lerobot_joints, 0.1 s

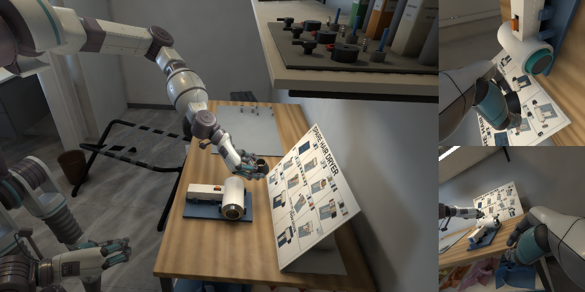R joints -4 43 -38 123 22 -9 60, 383 4 67, 8 86 -50, 97 5 25, 6, tips 22 45 153, 30 71 155, 6 71 154. L joints 48 74 -73 110 -19 -27 13, 665 430 124, 80 46 -39, -43 89 17, 34, tips 21 -20 153, 21 -94 155, 9 -55 80. Torso joints 560. Base. Camera 817 -338 728, -31 77 -56, 92 38 2
{"right_j1.pos": -3.8, "right_j2.pos": 42.8, "right_j3.pos": -37.6, "right_j4.pos": 122.6, "right_j5.pos": 21.9, "right_j6.pos": -8.6, "right_j7.pos": 60.4, "right_grip.pos": 5, "right_thumb_x.pos": 21.6, "right_thumb_y.pos": 44.7, "right_thumb_z.pos": 153.2, "right_index_x.pos": 29.8, "right_index_y.pos": 71.2, "right_index_z.pos": 154.7, "right_middle_x.pos": 5.8, "right_middle_y.pos": 71.0, "right_middle_z.pos": 154.3, "left_j1.pos": 48.2, "left_j2.pos": 73.7, "left_j3.pos": -73.1, "left_j4.pos": 110.3, "left_j5.pos": -19.0, "left_j6.pos": -26.8, "left_j7.pos": 12.8, "left_grip.pos": 28, "left_thumb_x.pos": 21.2, "left_thumb_y.pos": -20.5, "left_thumb_z.pos": 153.0, "left_index_x.pos": 21.5, "left_index_y.pos": -94.3, "left_index_z.pos": 154.5, "left_middle_x.pos": 8.6, "left_middle_y.pos": -54.8, "left_middle_z.pos": 80.4, "t1.pos": 559.8, "forward.pos": 0.0, "left.pos": 0.0, "turn_left.pos": 0.0}

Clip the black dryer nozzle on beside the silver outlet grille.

{"right_j1.pos": -3.8, "right_j2.pos": 42.9, "right_j3.pos": -37.7, "right_j4.pos": 122.6, "right_j5.pos": 21.9, "right_j6.pos": -8.5, "right_j7.pos": 60.4, "right_grip.pos": 5, "right_thumb_x.pos": 21.7, "right_thumb_y.pos": 45.2, "right_thumb_z.pos": 152.6, "right_index_x.pos": 29.8, "right_index_y.pos": 71.5, "right_index_z.pos": 154.8, "right_middle_x.pos": 5.8, "right_middle_y.pos": 71.3, "right_middle_z.pos": 154.6, "left_j1.pos": 57.8, "left_j2.pos": 70.9, "left_j3.pos": -80.4, "left_j4.pos": 109.9, "left_j5.pos": -2.1, "left_j6.pos": -22.8, "left_j7.pos": -5.0, "left_grip.pos": 15, "left_thumb_x.pos": 21.7, "left_thumb_y.pos": -27.3, "left_thumb_z.pos": 152.2, "left_index_x.pos": 22.1, "left_index_y.pos": -87.5, "left_index_z.pos": 153.9, "left_middle_x.pos": 8.5, "left_middle_y.pos": -54.9, "left_middle_z.pos": 80.4, "t1.pos": 560.0, "forward.pos": 0.0, "left.pos": 0.0, "turn_left.pos": 0.0}
